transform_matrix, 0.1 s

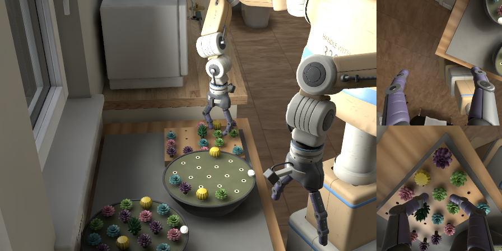R 205 -439 72, 0 0 -100, -35 94 0, 43, tips 0 -30 146, 0 30 146. L 419 232 299, 0 0 -100, 0 -100 0, 126, tips 0 75 146, 0 -74 147. Base. Camera 956 805 982, -39 -76 -53, -88 47 -2
right matrix: -0.937 -0.349 0.004 0.205 -0.349 0.937 0.000 -0.439 -0.004 -0.001 -1.000 0.072; gripper: 0.043; thumb: 0.000 -0.030 0.146; index: 0.000 0.030 0.146
left matrix: 1.000 0.000 -0.002 0.419 0.000 -1.000 0.000 0.232 -0.002 0.000 -1.000 0.299; gripper: 0.126; thumb: 0.000 0.075 0.146; index: 0.000 -0.074 0.147
base: 0.000 0.000 0.000

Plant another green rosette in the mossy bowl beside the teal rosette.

right matrix: -0.937 -0.349 0.004 0.205 -0.349 0.937 0.000 -0.438 -0.004 -0.001 -1.000 0.071; gripper: 0.044
